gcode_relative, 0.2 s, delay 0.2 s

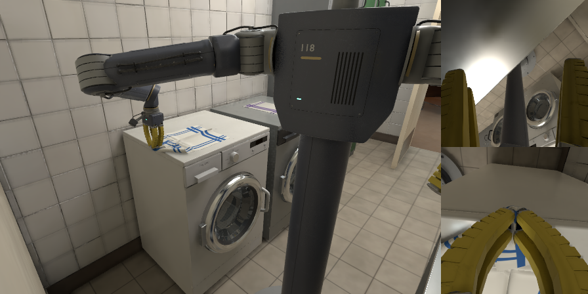R 43 -693 873, 0 -1 -100, -25 -97 1, 1. L 465 249 1171, 0 0 -100, 56 -83 0, 110. Camera 789 111 1319, -78 -48 -40, -52 85 -1

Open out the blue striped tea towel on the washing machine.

T1 G91 G1 X0.0 Y0.0 Z0.0 A0.0 B0.0 C0.0 S40.6
